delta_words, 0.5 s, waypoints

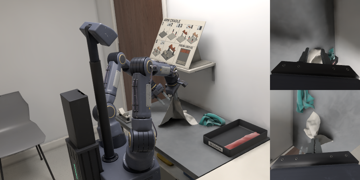R 175 709 1676, 17 91 38, -53 41 -74, 2. L 128 832 1922, 61 77 -19, 78 -63 -1, 40. Base. Camera 913, -4 35 93, 99 11 0

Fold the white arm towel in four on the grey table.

R right 17 up 42 near 43 tipnear 1 cw 8 tipleft 2 open 1 L right 5 up 24 near 41 tipnear 14 ccw 5 tipleft 3 B500500500
